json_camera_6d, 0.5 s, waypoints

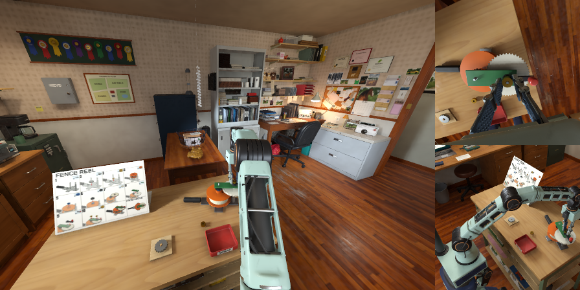R 98 200 844, 0 92 39, 97 -10 22, 28. Camera 682, 0 -92 -39
{"arm": {"position": [0.098, 0.200, 0.844], "rotation": [-0.244, -0.378, 0.893, 0.970, -0.096, 0.225], "gripper": 0.028}}

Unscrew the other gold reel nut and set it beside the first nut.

{"arm": {"position": [0.099, 0.201, 0.843], "rotation": [-0.250, -0.377, 0.892, 0.968, -0.097, 0.230], "gripper": 0.014}}
